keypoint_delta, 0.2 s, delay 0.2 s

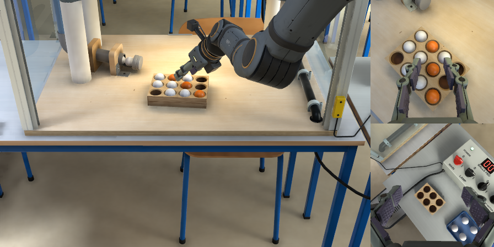R 714 531 1158, -46 83 32, 66 7 75, 106. L 4 689 1212, -43 74 51, 77 0 64, 44. Camera 769, 0 58 81, 100 0 0

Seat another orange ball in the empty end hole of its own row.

R500500500500500500500500500 L500510501500500499500500499
